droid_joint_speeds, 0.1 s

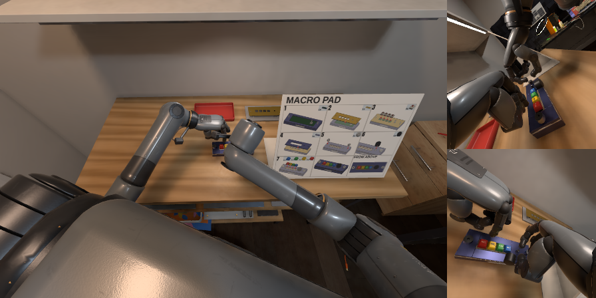R joints 38 14 -65 102 5 -89 75, 497 101 57, 0 3 -100, 100 5 0, 3, tips 17 32 108, 25 61 109, 6 44 75, -13 40 67. L joints -2 24 2 114 73 -72 -52, 505 184 49, 19 -36 -91, -44 80 -41, 0, tips 23 -44 81, 23 -47 123, 6 -44 75, -13 -41 67. Torso joints 632. Head 22 56. Camera 116 27 595, 52 21 -83, 37 -93 0

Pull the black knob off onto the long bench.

[-0.03, -0.14, -0.11, -0.16, -0.16, -0.17, 0.22, 0.91, 0.000, -0.034, -0.001, 0.011, 0.040, 0.001, 0.000, 0.000, 0.000, 0.000, 0.000, 0.000, -0.01, 0.02, 0.04, 0.01, 0.03, -0.03, 0.00, 1.00, 0.000, 0.000, 0.000, 0.000, 0.019, -0.011, 0.000, 0.000, 0.000, 0.000, 0.000, 0.000, 0.000, 0.00, 0.00]
